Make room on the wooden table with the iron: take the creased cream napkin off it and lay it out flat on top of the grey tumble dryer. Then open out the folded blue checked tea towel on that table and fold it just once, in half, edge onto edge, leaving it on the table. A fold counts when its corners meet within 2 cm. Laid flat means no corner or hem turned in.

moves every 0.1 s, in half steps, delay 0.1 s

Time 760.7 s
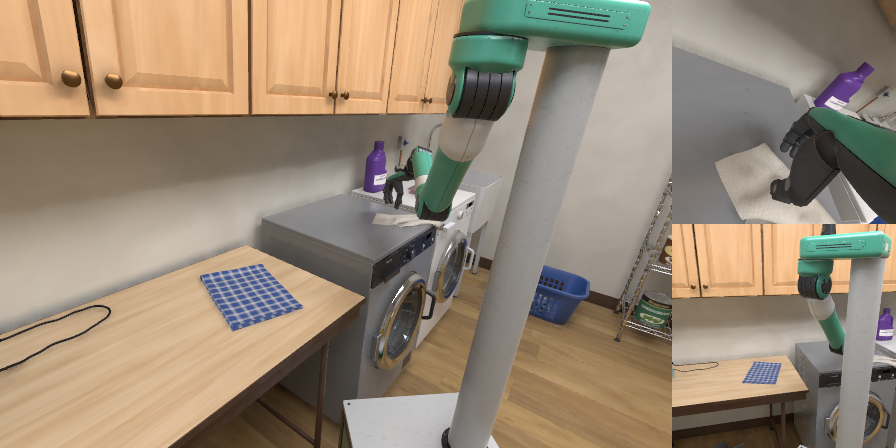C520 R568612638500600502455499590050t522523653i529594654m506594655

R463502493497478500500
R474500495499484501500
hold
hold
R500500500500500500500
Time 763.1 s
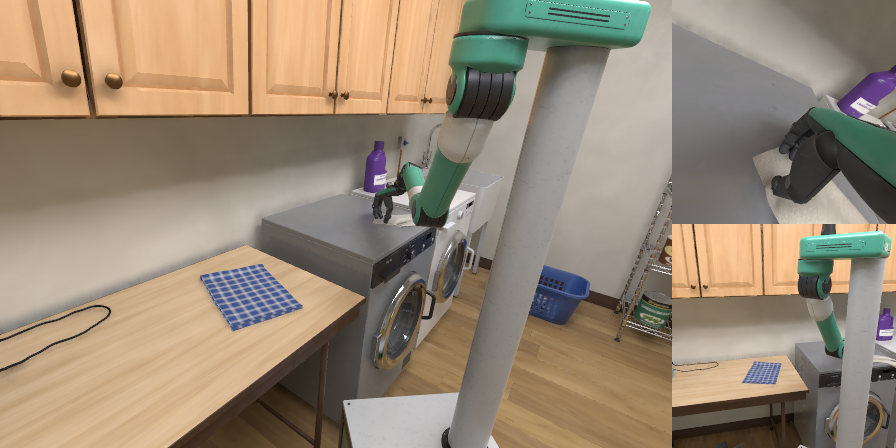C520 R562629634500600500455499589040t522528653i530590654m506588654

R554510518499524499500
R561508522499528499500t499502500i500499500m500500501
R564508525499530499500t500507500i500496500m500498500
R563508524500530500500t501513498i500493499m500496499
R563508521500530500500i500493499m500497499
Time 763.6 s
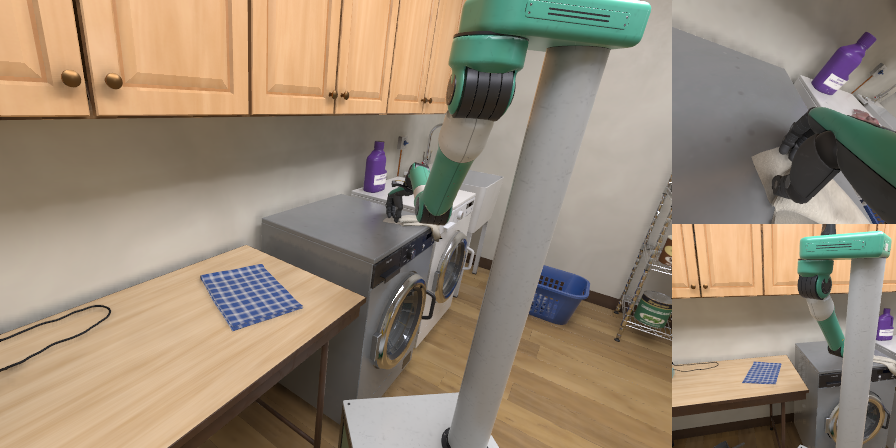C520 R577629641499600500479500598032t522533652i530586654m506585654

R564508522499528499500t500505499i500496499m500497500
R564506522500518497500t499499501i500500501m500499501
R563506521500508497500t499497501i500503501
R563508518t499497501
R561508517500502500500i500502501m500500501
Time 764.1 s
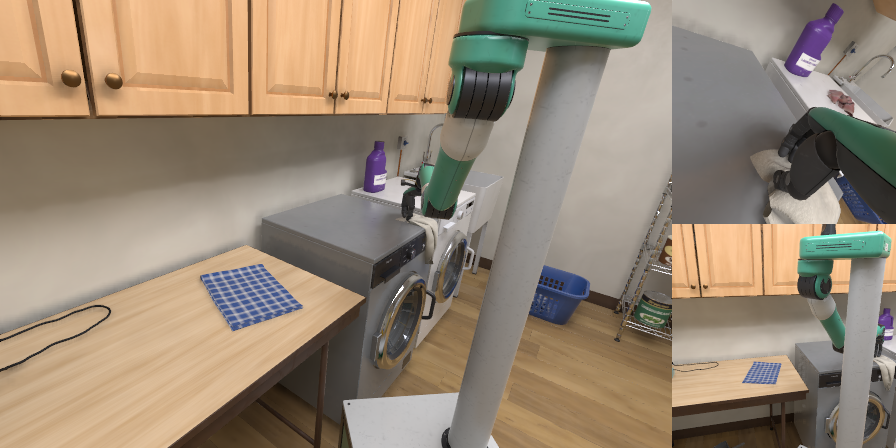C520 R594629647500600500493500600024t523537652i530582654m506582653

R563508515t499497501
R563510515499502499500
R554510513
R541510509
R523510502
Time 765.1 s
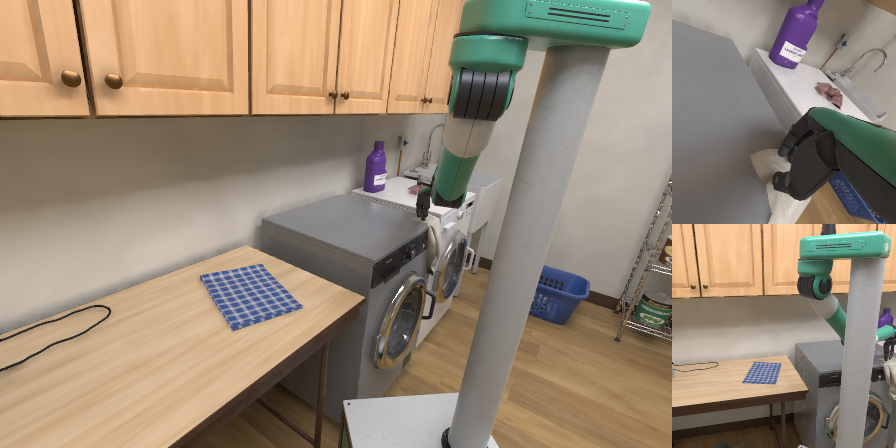C520 R610629651500600500495500600026t523535653i530583654m506581654

hold
hold
hold
R500510497
R493510496
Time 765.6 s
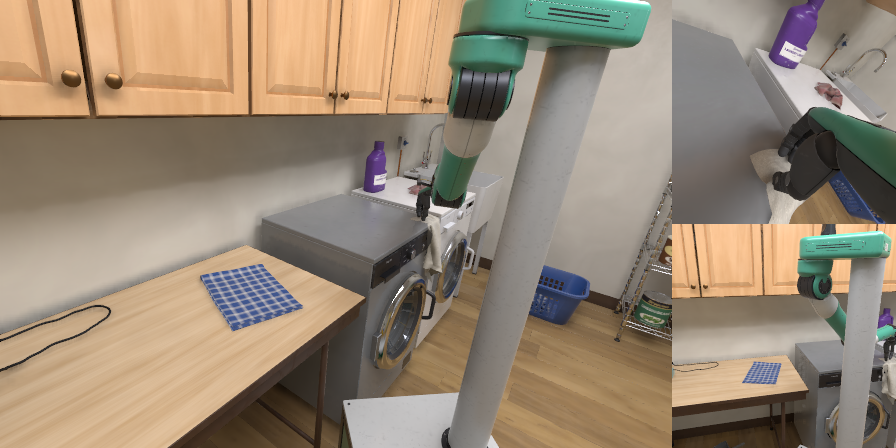C520 R610629651500600500495500600026t523535653i530583654m506581654

R484510496
R479510494500498500500
R477510495
R473510494
R467510491499498501500
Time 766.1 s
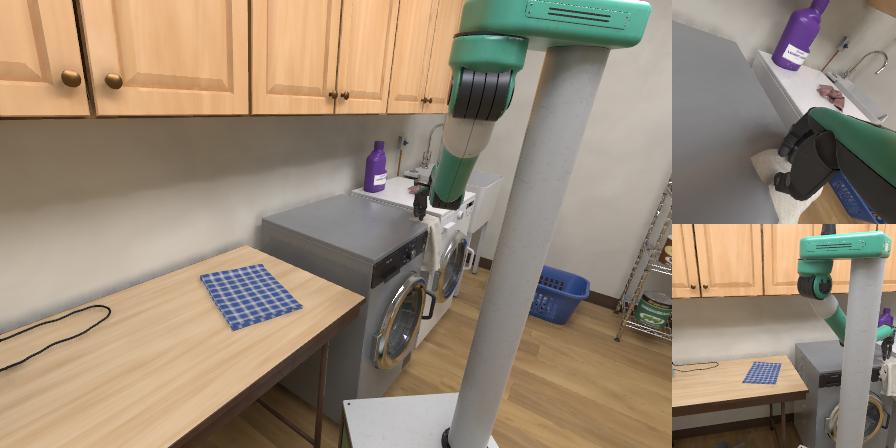C520 R605629651500600501494499600027t520535653i530583654m506581654

R459510488
R452510490
R447510489499498499500
R446510487
R446510487
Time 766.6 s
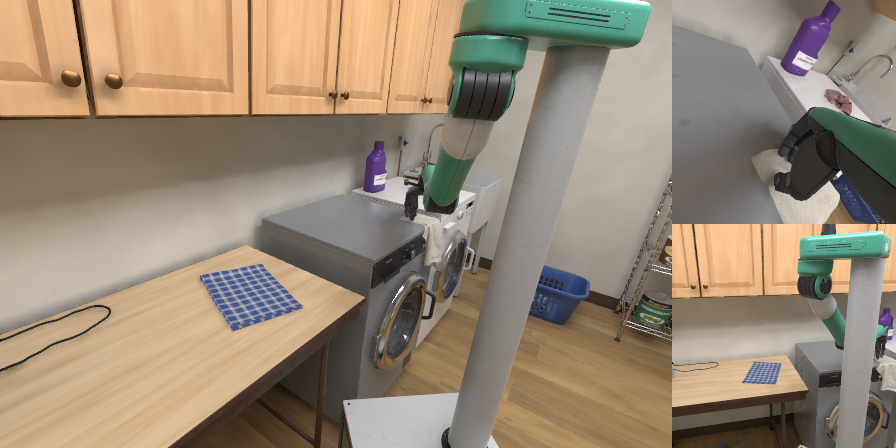C520 R593629649501600500493500600027t520535653i530583654m506581654

R446512487
R446510487
R446510487
R447510489
R447510489499498501500
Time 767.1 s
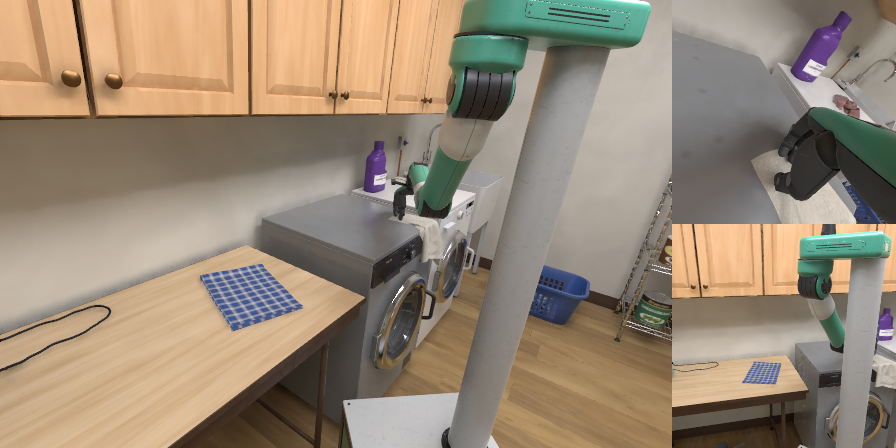C520 R579629646501600501493500600027t520535653i530583654m506581654

R446510487
R447510486
R446510487
R447510489
R447510489
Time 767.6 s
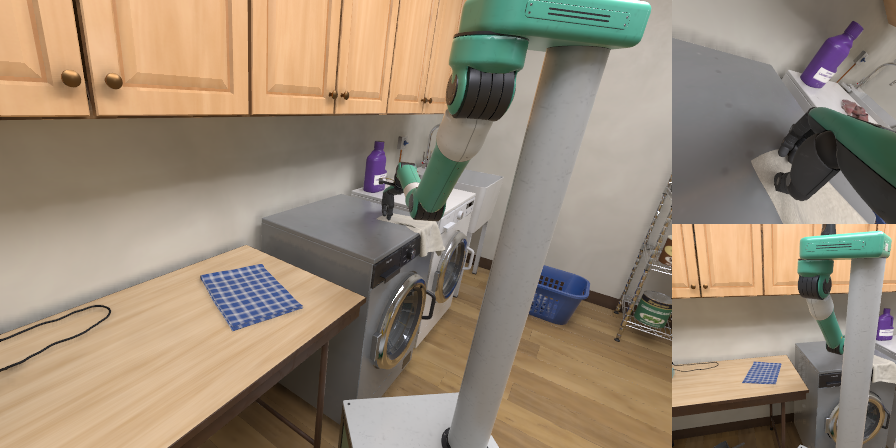C520 R565629644500600500492500600027t520535653i530583654m506581654

R447510486
R447510486
R446510487
R447510489
R447510489
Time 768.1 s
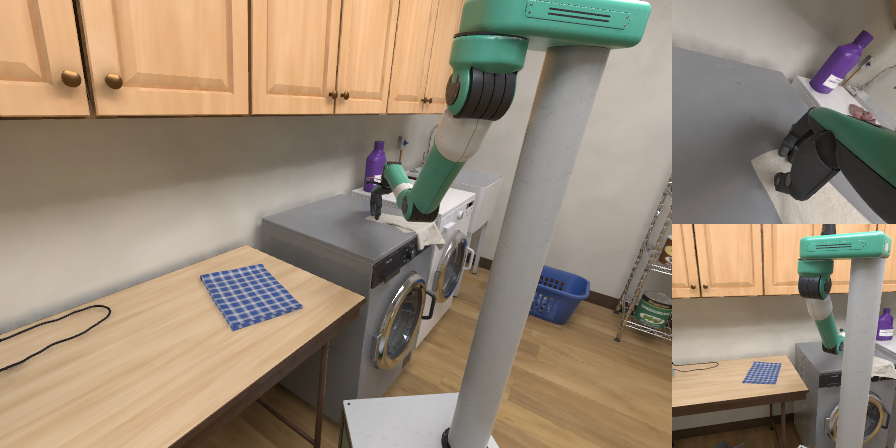C520 R551629642500600500492500600027t520535653i530583654m506581654

R447510489499498501500
R446510487
R447510486
R449510487
R447510489499498499500
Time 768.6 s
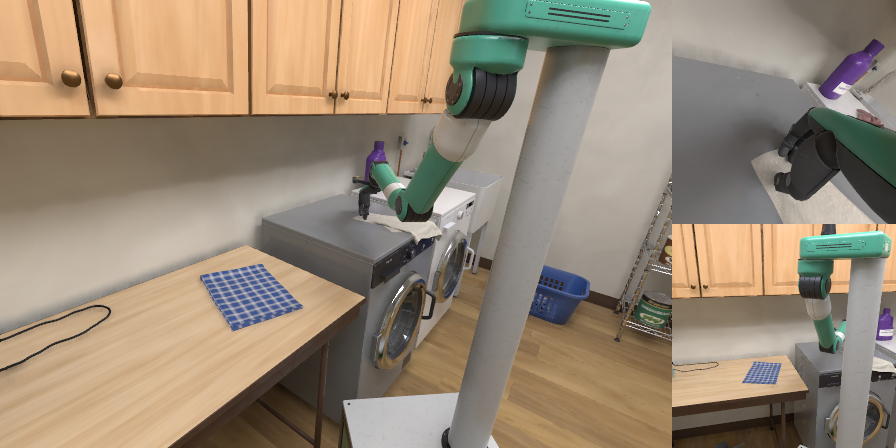C520 R537629640500600500491500600027t520535653i530583654m506581654

R447510489
R446510487
R449510487
R449510487
R447510486
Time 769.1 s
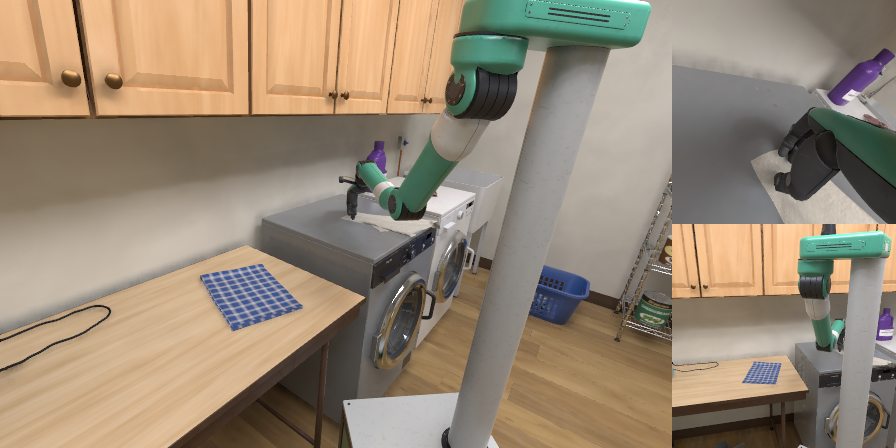C520 R523629638500600500490500600027t520535653i530583654m506581654

R449510487
R449510487
R453510489499498501500
R460510490
R477510492
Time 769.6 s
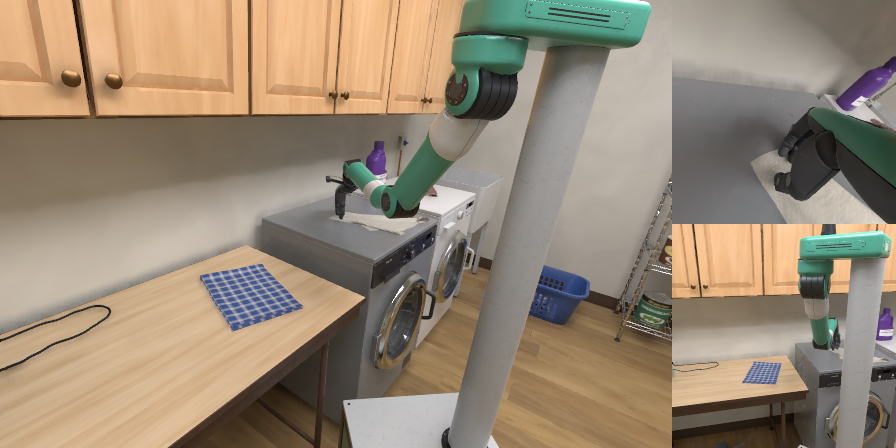C520 R511629636500600500490500599027t520535653i530583654m506581654

hold
hold
hold
R497500494t502502500i500499500m500498500
R496490493500496500500t502507499i500496499m500497499
R493488490500486503500t501512497i500492498m500495498
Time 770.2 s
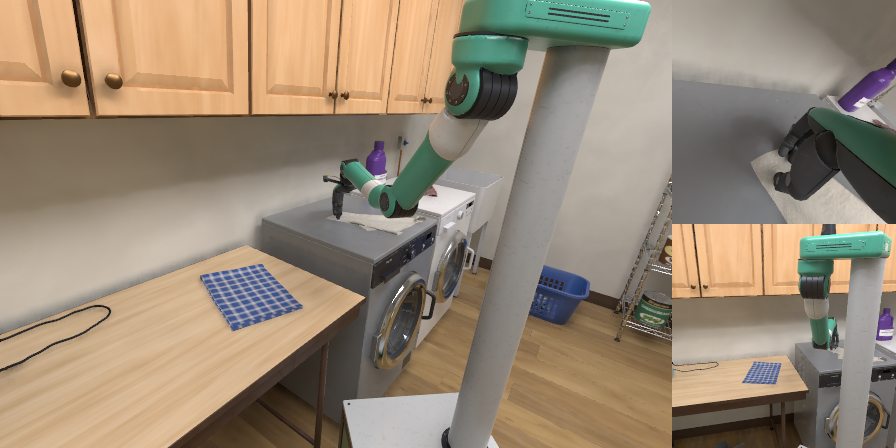C520 R509628635500600500488500599023t522537653i530582654m506580654

R490492488502478504500t500498500i500500501m500501500
R490500488503480506500i500502501
R496504493502488504500t499492502
Ri500501500
Rt500499501
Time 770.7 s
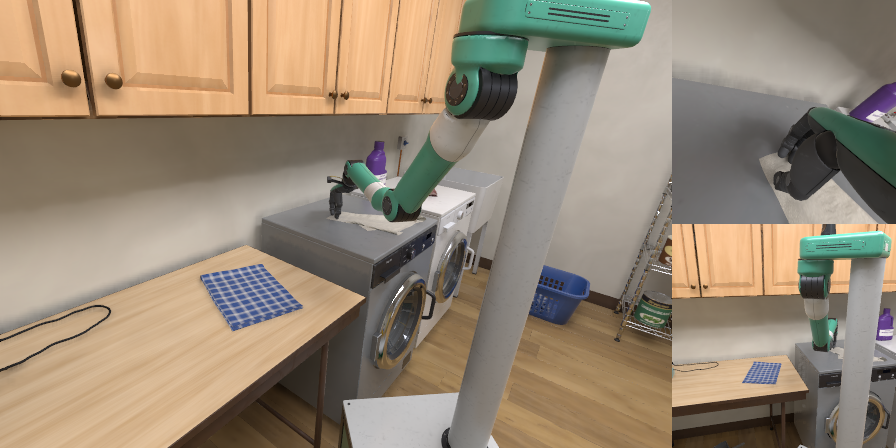C520 R507628633496600501475498597025t521535653i530581654m506581654

R501500499500500500500
R504504498500496500500
R507506498500496503500
R506504500500498503500
hold
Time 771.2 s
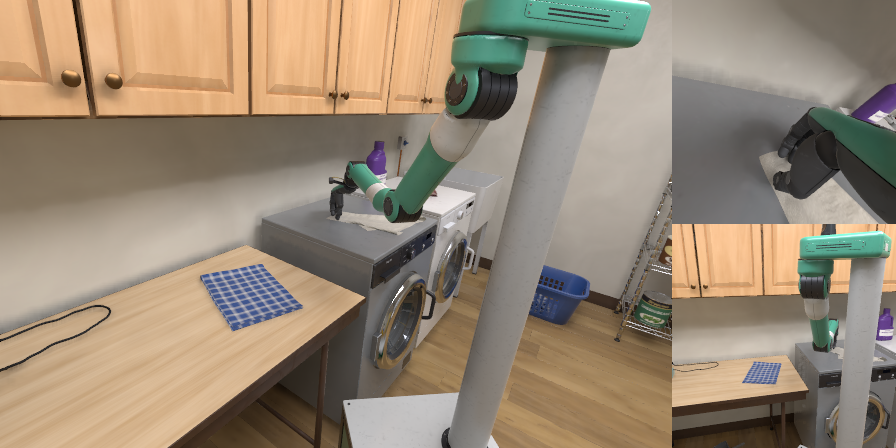C520 R508629632495600501473497596025t521535653i530581654m506581654

hold
R506502500
R523504502
R543506507t500499500
R558508511500502500500
R570510511499504499500
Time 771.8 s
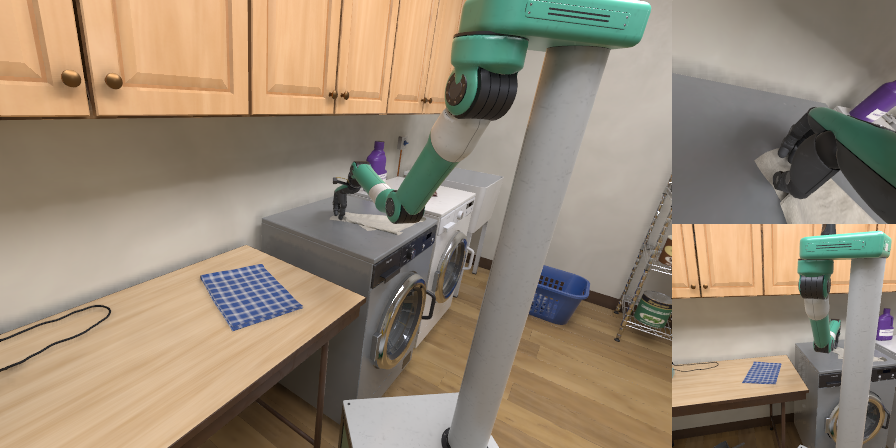C520 R515629634495600502473497596024t522536653i530581654m506581654

R572510511t498498500
R572510511500502500500
R575510511500504500500
R575510511t497497500
R574510512501502499500
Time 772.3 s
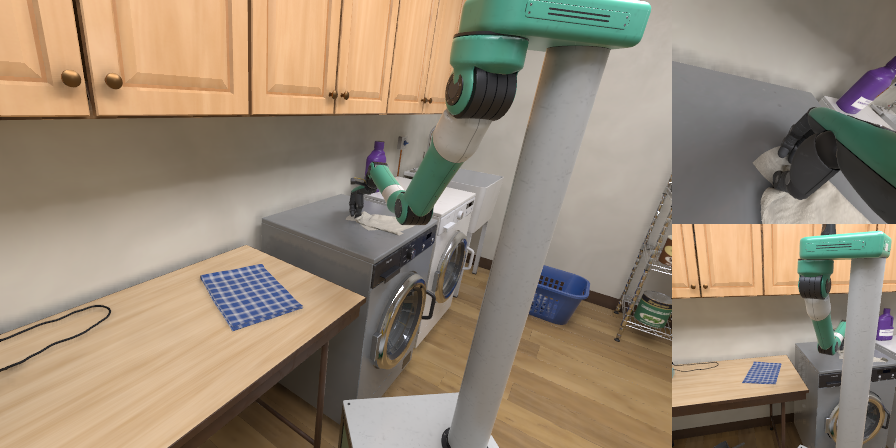C520 R534629637495600501476498597024t523536653i530581654m506581654

R574510512501504499500t497496501m499501501
R574512509
R574512509500502500500
R575512511500502500500t497497501
R575512511500504497500t497497501
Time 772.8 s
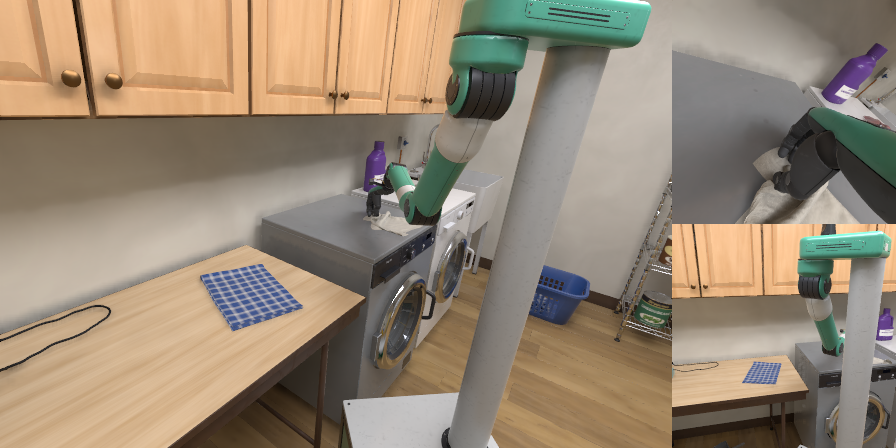C520 R554629640495600502478497598026t522535653i530581654m505581655

R574512509m500501500
R572512511500502500500
R575512511500502500500
R575512511501502499500t496497500
R574512509501504499500
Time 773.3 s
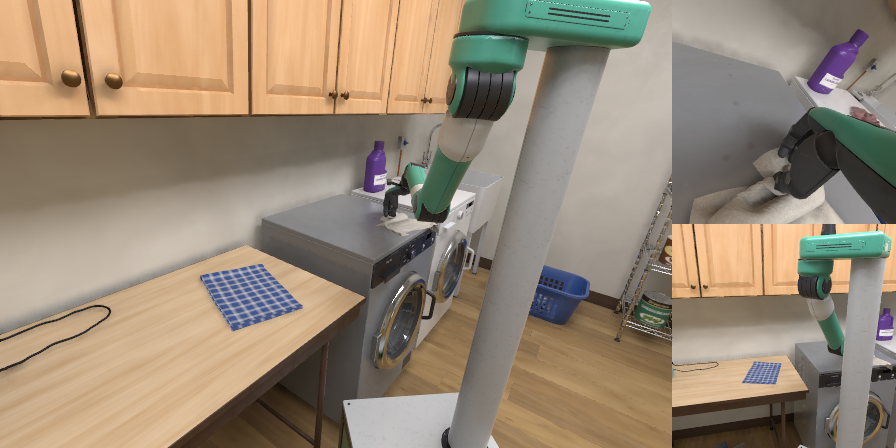C520 R574629643495600501481498598026t522535654i530581654m505582655

R574512509
R574512512500502500500
R572510511500502500500m501500500
R570510508501502499500
R562510507501502499500
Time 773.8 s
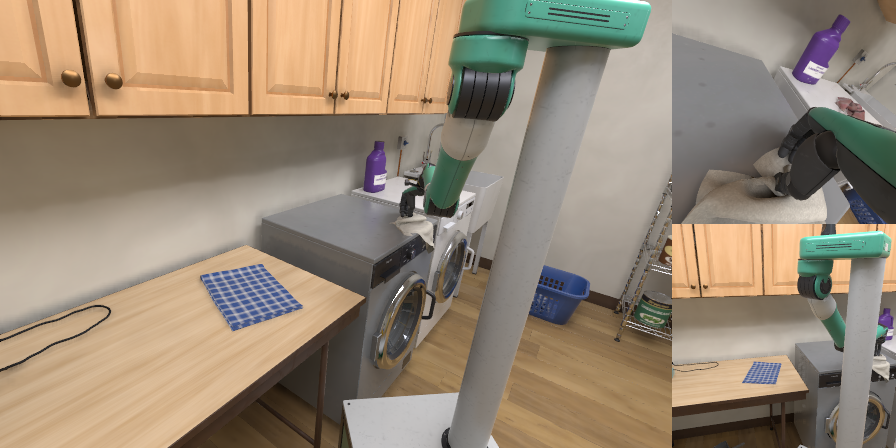C520 R594629647495600501484498599027t520534653i530581654m506582654

R554512507
R551510507t498499500
R545510504m499500500
R543510504t499499501
R540510505
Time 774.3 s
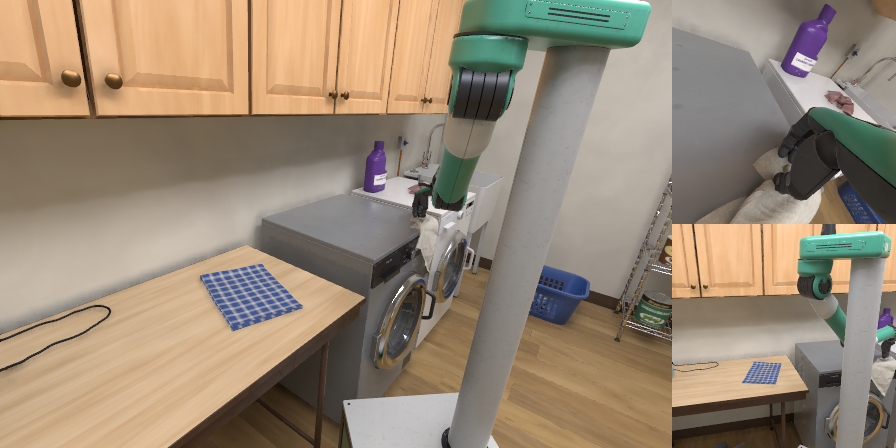C520 R607629649496600501484498599026t521534653i530581654m506581654

R538510503
R535510503
R528510502
R517510500
hold
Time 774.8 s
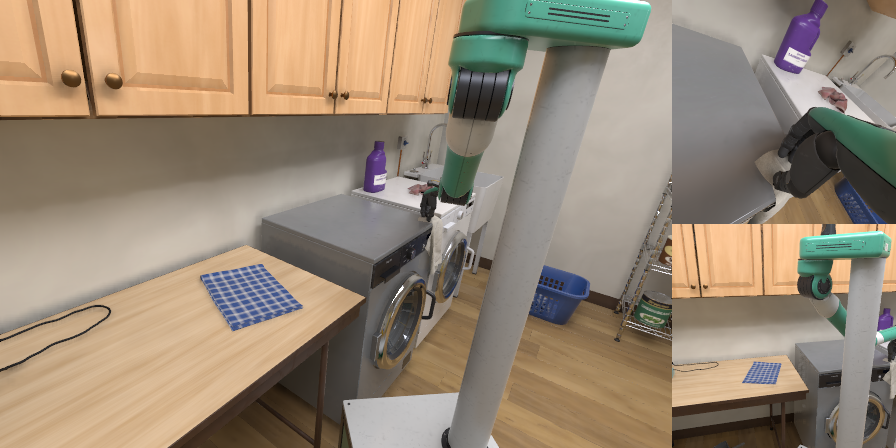C520 R616629650496600501484498599025t522535654i530581654m505581654

Rt498497500
hold
hold
hold
hold
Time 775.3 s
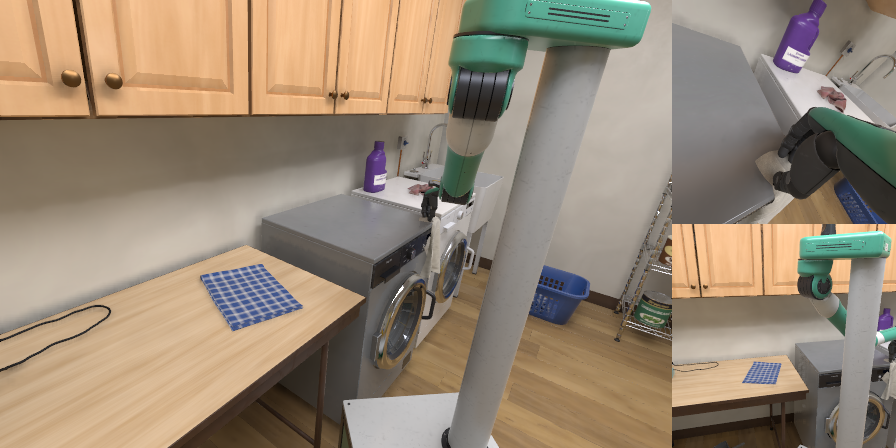C520 R616629650496600501484498599026t522535653i530581654m505581654

hold
Rm501500500
hold
hold
Rt497497500
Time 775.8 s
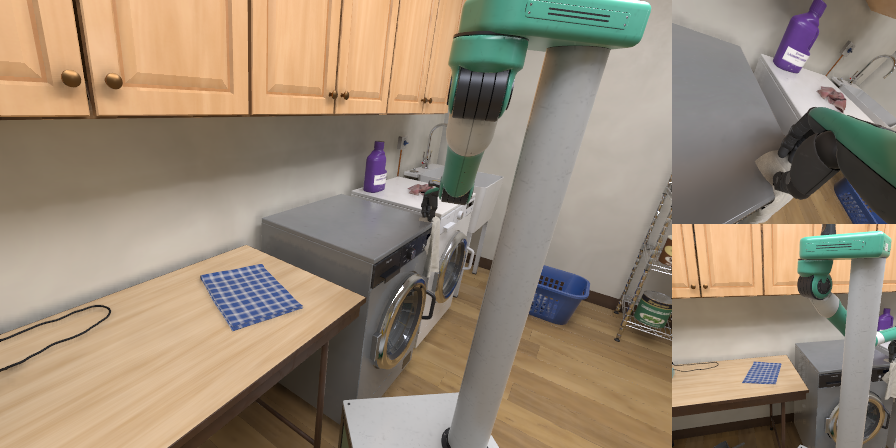C520 R616629650496600501484498599026t522535653i530581654m506581654

hold
hold
hold
Rm499500501
Rt498498500
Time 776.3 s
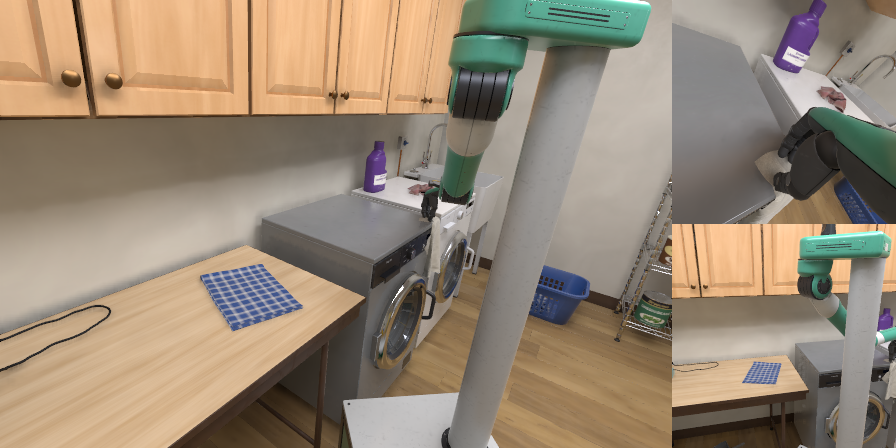C520 R616629650496600501485498599026t521534653i530581654m506581654

Rt499498500
hold
hold
Rt500499501
hold
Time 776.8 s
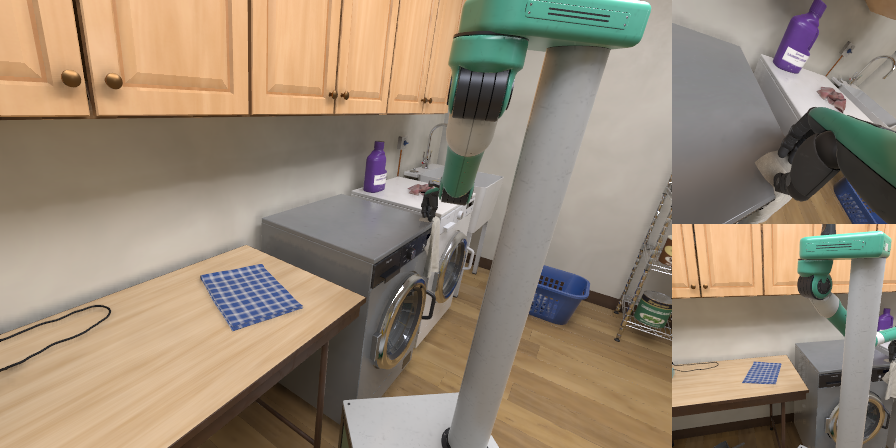C520 R616629650496600502484498599026t520534653i530581654m505580654

Rm500502500
hold
hold
hold
hold
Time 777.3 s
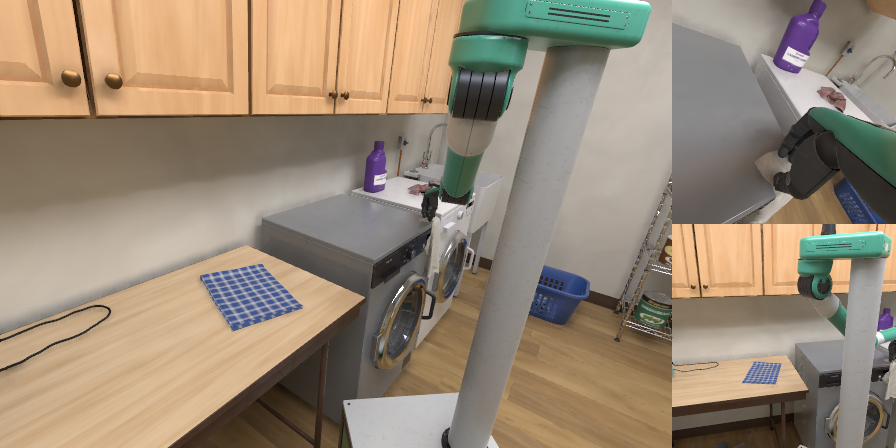C520 R617629650496600501484498599026t521535653i530581654m505582654

Rt500499500
hold
hold
Rt501499501m501500501
R494510503
R482510510
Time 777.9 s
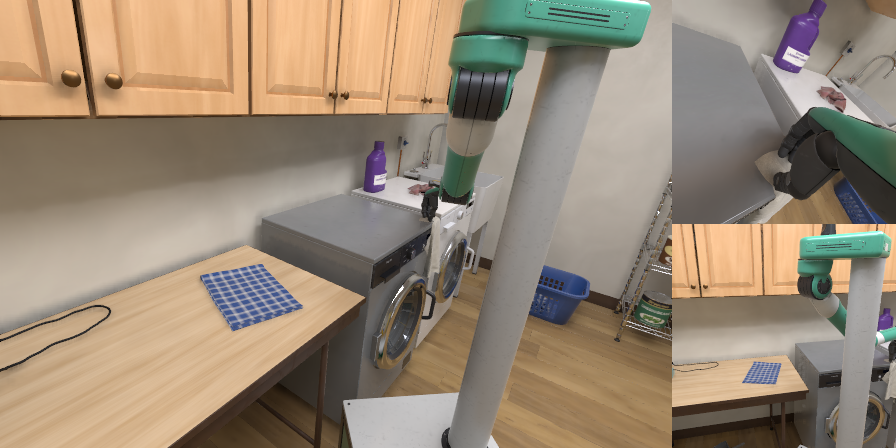C520 R616629651496600501484498599027t521533654i530581654m506581655

R468510516501498501500
R460510522
R458508527500498500500t503502500
R455506527500496500500t503503499m499500499
R455506527
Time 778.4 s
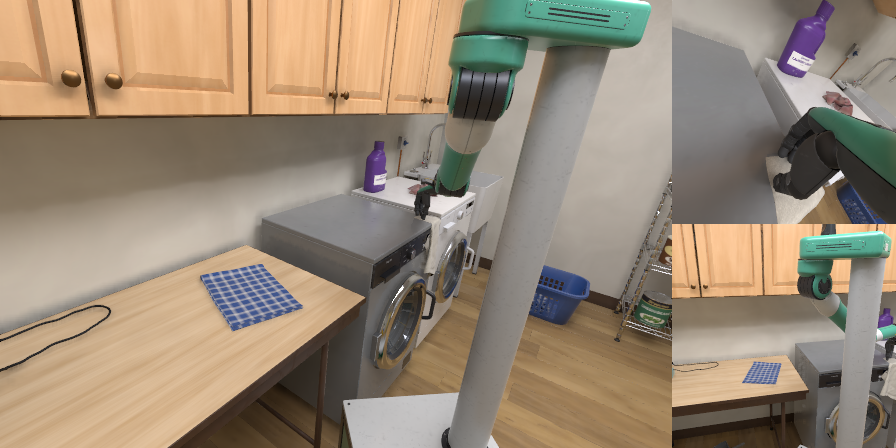C520 R607629657496600500482499598027t521533654i530581654m506581655

R454506528503498500500t503503499
R456506530503498500500
R457506528501498501500
R458504527501498501500
R464506521501498501500t501501500
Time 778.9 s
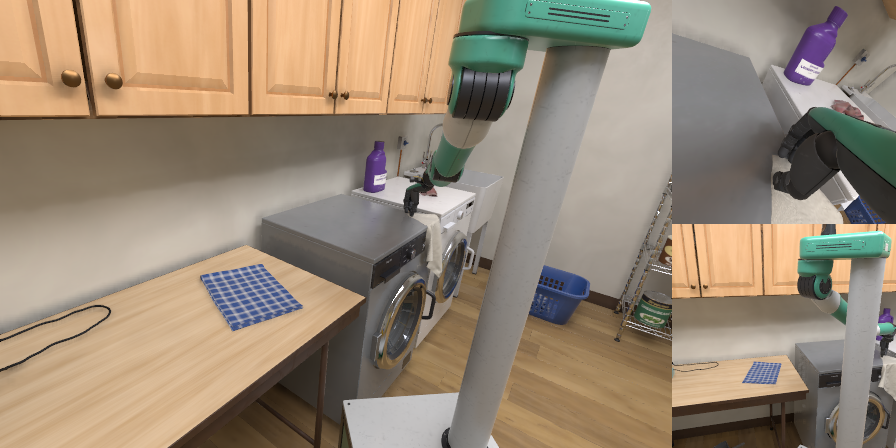C520 R596629665496600501480498598025t522535653i530581654m505581654

R474506516
R487506507
hold
Rt500500501
R497506500
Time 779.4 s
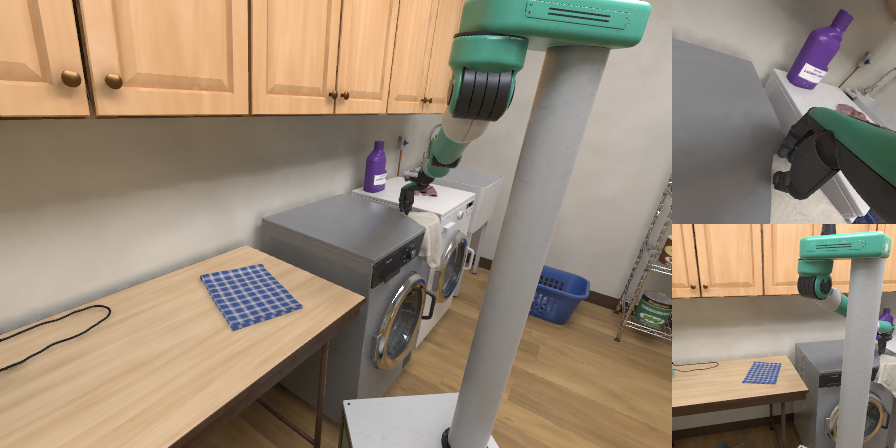C520 R592629668496600501480498598025t522536653i530581654m505581654

hold
hold
Rt500499500
hold
hold
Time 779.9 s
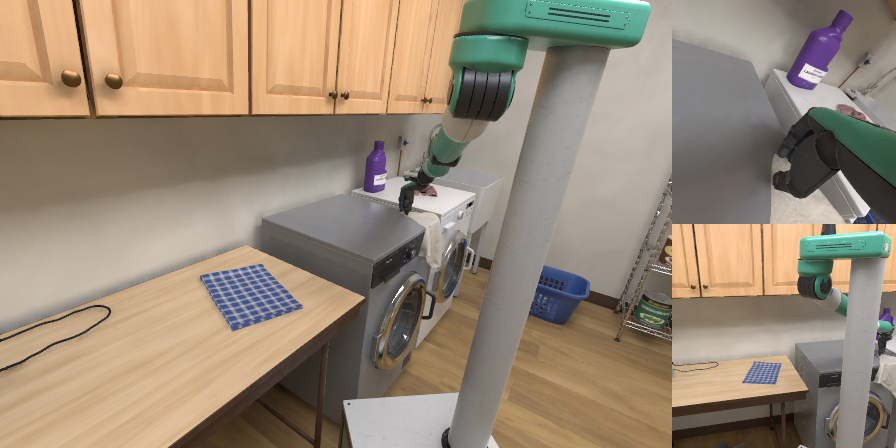C520 R592629668495600501480498598026t522535654i530581654m505581654

hold
hold
hold
hold
hold
hold
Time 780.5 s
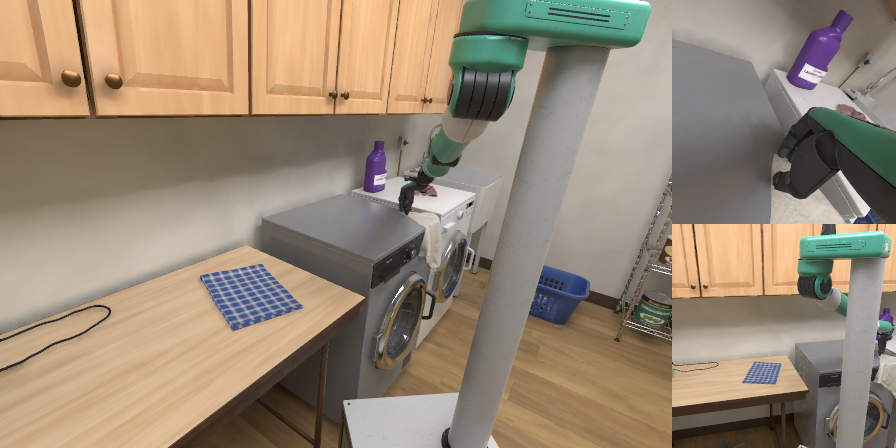C520 R592629668495600501480498598026t522535653i530581654m505581654

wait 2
Rt499499499
hold
R500506497504502498500
R501506496510504501500
R501506493510514501500t500500501
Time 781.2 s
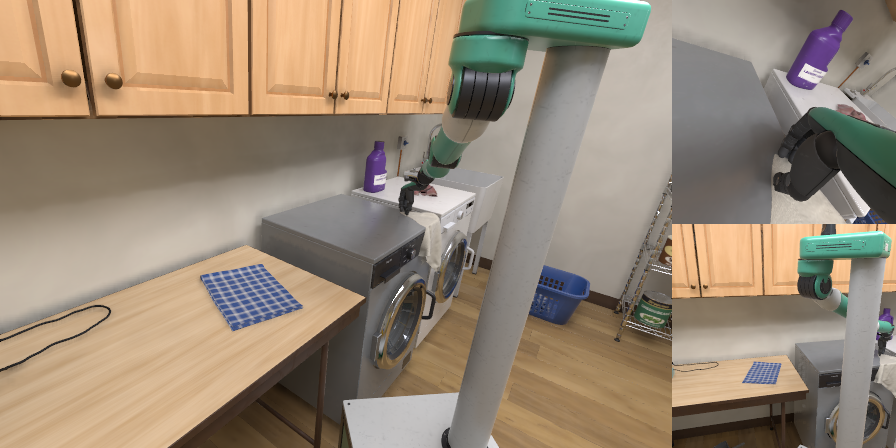C520 R592629668496600503481496598026t521534652i530581654m505581654

R504510496507524501500
R504510496506530500500
R507512496503534500500
R507514496501536499500
R506512497501538499500t500498501
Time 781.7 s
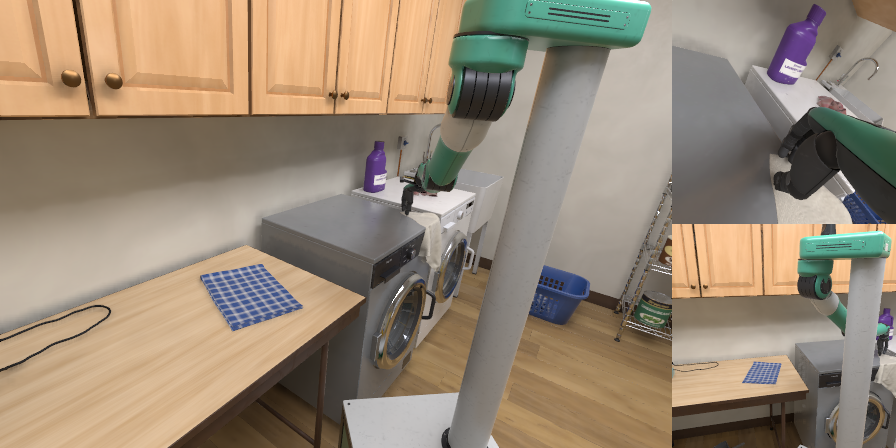C520 R594628667497600509507492599025t521536653i530581654m505581654

R504512496501538499500
R505512494501536499500
R505514491501536499500
R505512491500536500500t500497501
R504512493499536499500
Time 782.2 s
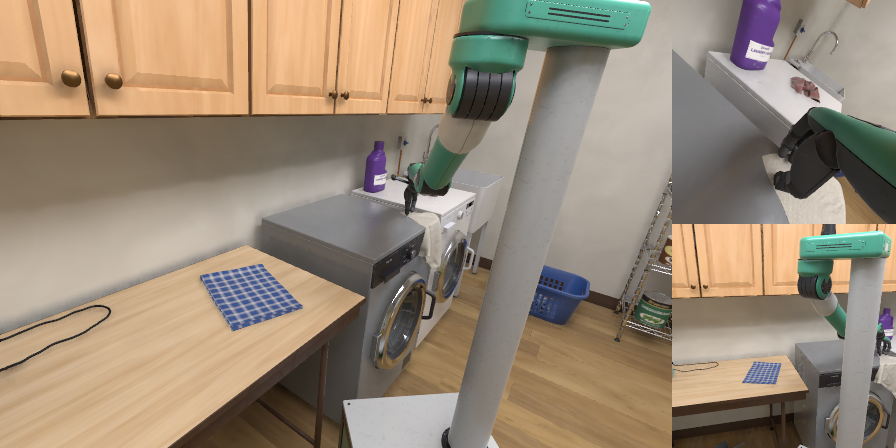C520 R596628666500600510540491591024t521536653i530581654m505581654

R505512494499534499500t500496501
R505514494496530502500t501496501
R504514496492526503500
R503514497489518503500t501496500
R503514497490510505500
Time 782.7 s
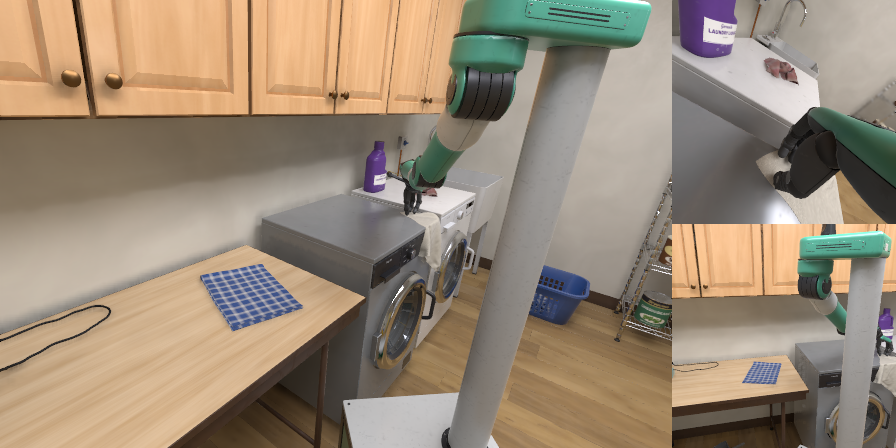C520 R598629666499600505564497577025t521536653i530581654m505581654

R503512497494506503500t501495500
Rt501496501
R498510496
hold
Rm501500501
R491510486499498501500i500502501
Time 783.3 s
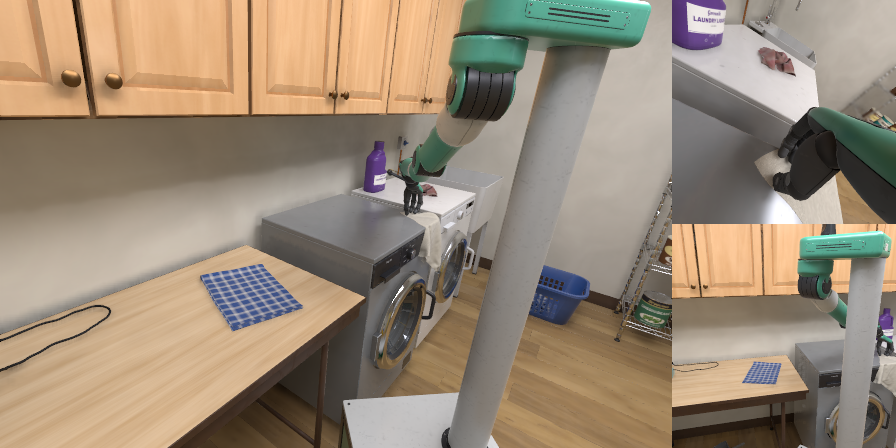C520 R598629666497600501567501574027t521533653i530580654m506581654

R481510474499494501500t500499501
R472512463499490499500m500501501
R468512456499488499500t500501500
R466514454497488500500t500501500
R466512454499488501500
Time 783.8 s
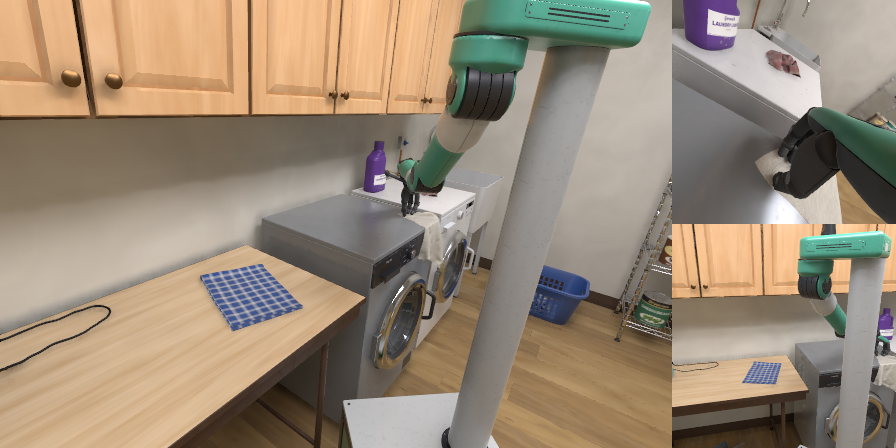C520 R592629658498600502561500579027t522534654i530582655m506581655

R465512453499488501500i500499499m499501500
R465512453497488500500
R466512454497488500500
R466512454497488500500t500497500
R466510454497488500500t500496500
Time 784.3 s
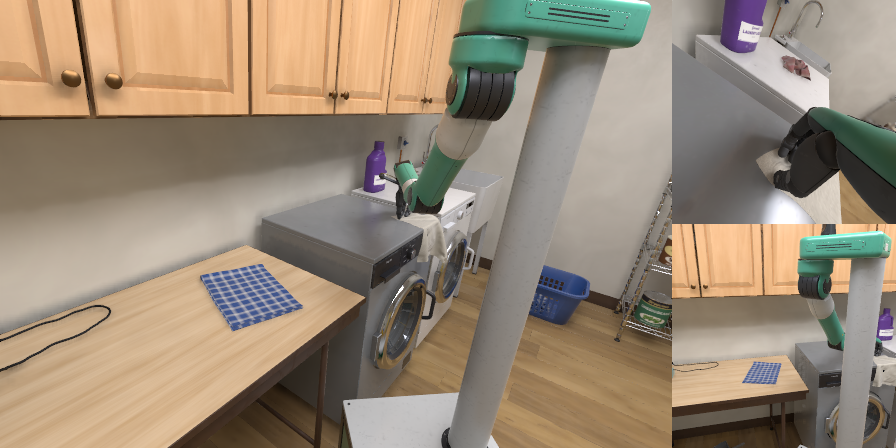C520 R583629647498600502551500586024t522537653i530581654m505582654

R465510456499488501500t500495500m500499500
R465510456499488501500
R463510457497486500500t500496500
R461510460497486500500t500496501
R456510462499486501500
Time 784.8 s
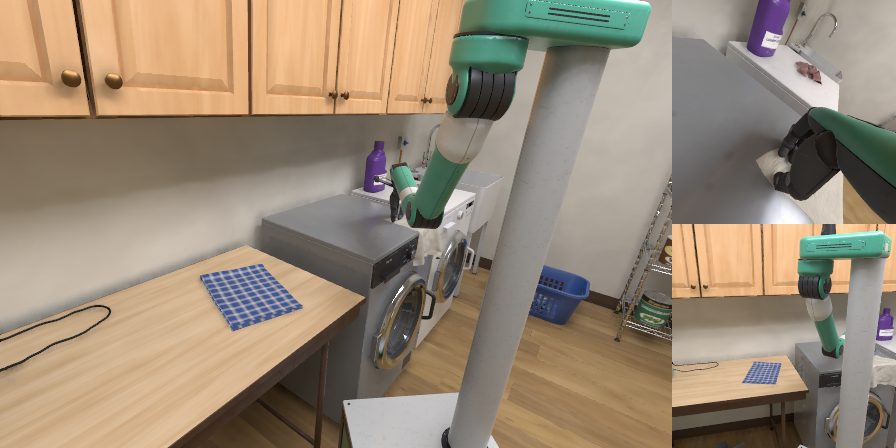C520 R573629636498600501541500591026t521535653i530581654m505581654

R455510463499486501500i500500501
R455510466497486500500m501501501
R451510467497488500500
R450510472499488501500
R447510475499488501500
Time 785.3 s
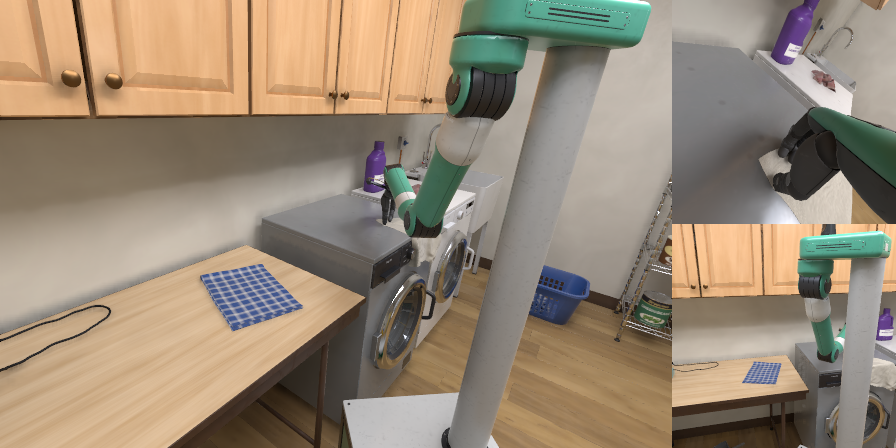C520 R561629628498600501529500596027t521533653i530581655m506581655

R446510479497490500500t501499501
R444510480497492500500
R444510483499492501500i500500499
R443510487499492501500t502499500
R442510492497492500500m499500500
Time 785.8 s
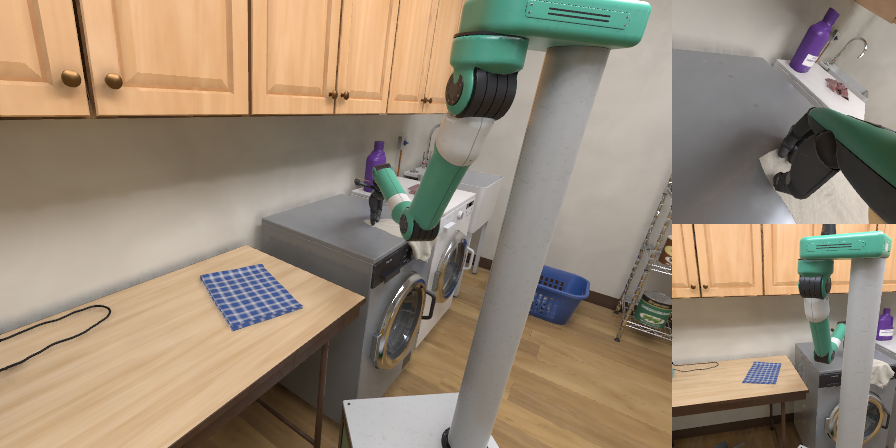C520 R546629623498600501521500598026t520534654i530581654m506581655

R440508496499492501500m499501500
R440508496499492501500
R441508499500492500500i500500501
R441508502500492500500t503499501
R441508502500494503500
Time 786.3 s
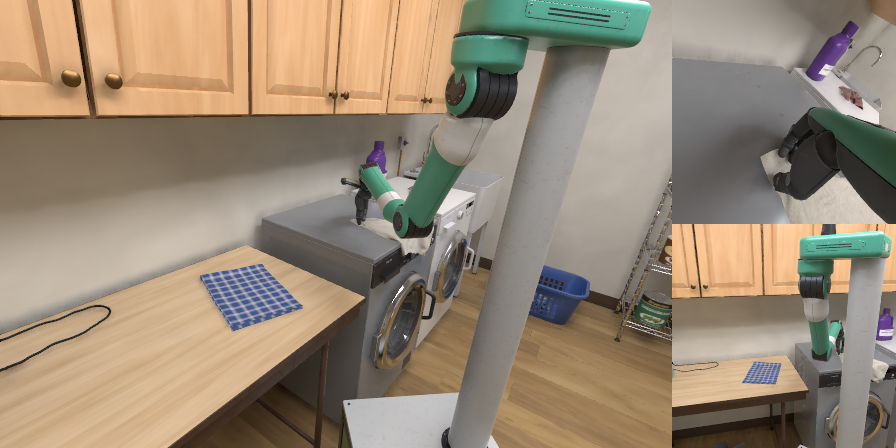C520 R531629623498600500513501599027t521534653i530581654m505581654

R442508500500494503500t502500500i500501500
R442508500500492500500
R442508500500492500500t502500500
R441508502500492500500m501501501
R441508502500492500500
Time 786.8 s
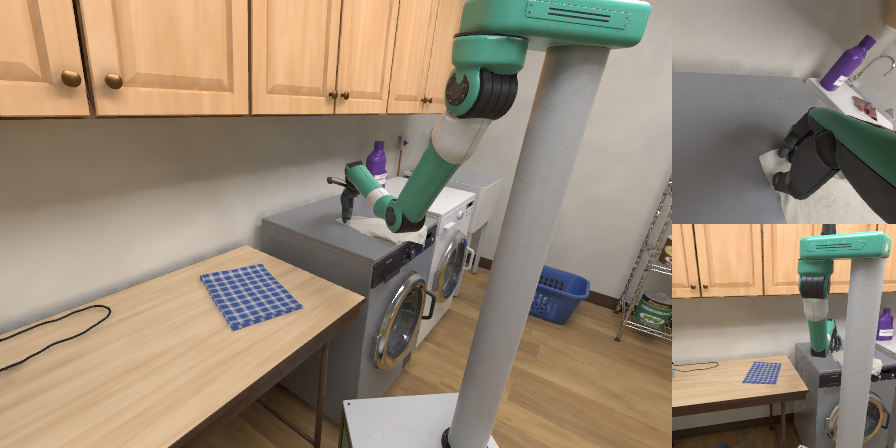C520 R515629624498600499507501600026t522534653i530581654m505581654

R445508500499494501500t501500500i500501500
R455508498499494501500
R469508498
Ri500501501
Rt499500500
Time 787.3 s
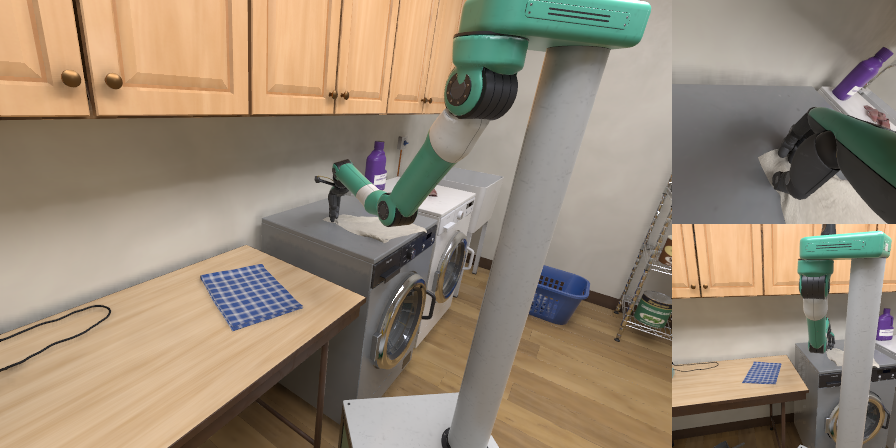C520 R504629625498600499502501600026t523535653i530581654m506581654

Rm499502501
hold
R499496499t500493500i500508500m499509501
R500476497t500491500i500511500m500511501
R505450494t500494500i500508500m500509500
